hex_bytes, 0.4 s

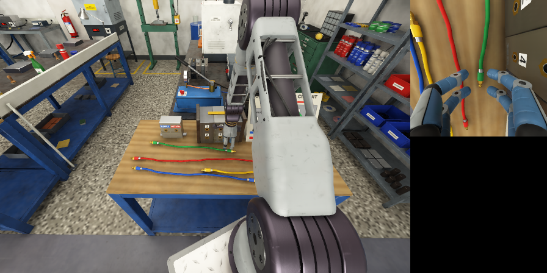R 129 652 594, 0 100 -1, 8 1 100, 33, tips 18 -25 147, 18 24 146, -18 24 146, -18 -23 146. Base. Head -25 45. Camera 1547, 0 71 71, 100 0 0

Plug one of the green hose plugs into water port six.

8298298277FE80382CB86800800800800800800800800800800800800800800800800800
